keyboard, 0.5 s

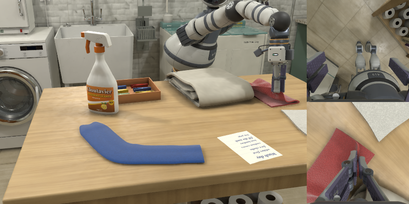R 442 389 1060, 4 98 -20, -59 -14 -80, 2. L 553 234 1685, 0 100 0, -56 0 -83, 120. Camera 1296, 0 39 92, 100 0 0

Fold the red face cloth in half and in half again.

R> a22 f25 s30 q1 l5 x2
